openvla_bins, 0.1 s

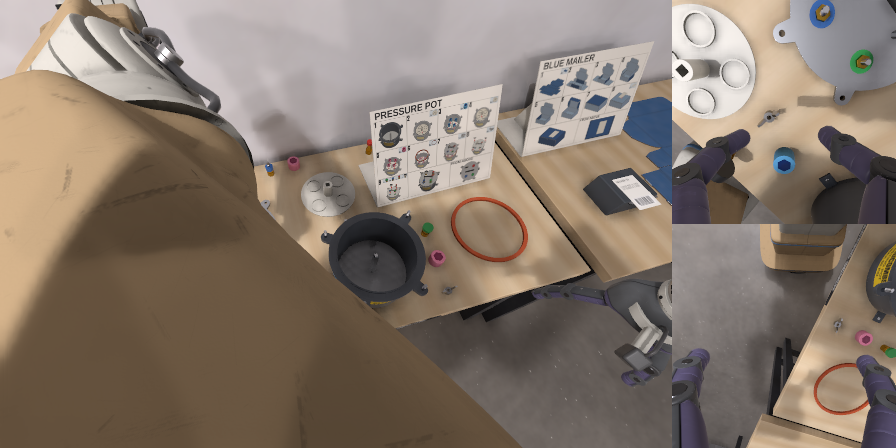R 370 162 433, 0 50 87, -57 -71 41, 126, tips 0 -74 146, 0 74 147. L -224 110 691, 0 51 86, 33 -81 48, 60, tips 0 38 146, 0 -38 147. Base. Head 55 60. Camera 804, 0 -50 -87

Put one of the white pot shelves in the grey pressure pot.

128 128 128 128 128 128 255 128 128 128 128 128 128 122 134 127 129 121 116 122 128 128 128 128 128 128 128 128 128 128 128
